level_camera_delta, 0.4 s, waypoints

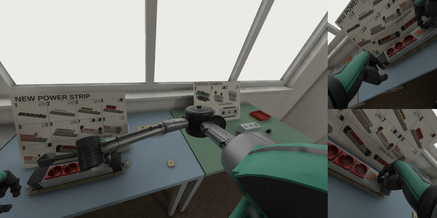R -199 438 256, -1 100 0, -28 0 96, 0, tips 3 37 125, 26 55 125, 7 44 73, -10 41 65, -21 40 58. L -381 405 110, 0 100 0, 30 0 -95, 6, tips 15 -31 125, 16 -62 126, 6 -43 74, -10 -40 66, -21 -39 60. Base. Camera 507, 5 55 83, 100 -9 0

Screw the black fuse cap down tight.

R500500501t512506498i495497497m500500500r500500500l500500500 L500500500500500500499t500499500i500500500m500500500l499500499 B500500500
